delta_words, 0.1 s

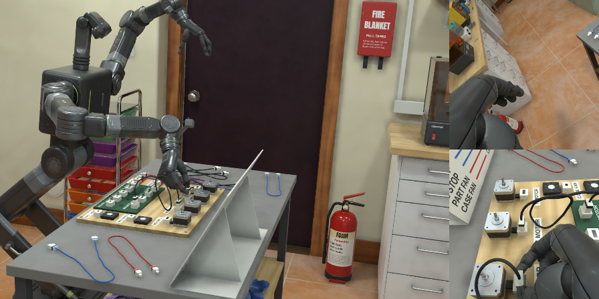R -86 590 1767, 59 79 -18, -48 16 -86, 3, tips 6 33 123, 18 57 124, 7 45 62, -10 43 56, -22 42 51. L -117 236 2512, 0 100 0, -97 0 24, 96, tips 15 12 123, 21 -106 124, 4 -106 125, -13 -107 122, -28 -104 102. Base. Camera 1498, 1 25 97, 100 -5 0

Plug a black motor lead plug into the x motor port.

R left 1 down 11 tipleft 1 close 3t513538481i505466480m500500500r501500500l500500500 L right 1 near 1 tipaway 0 B500500500
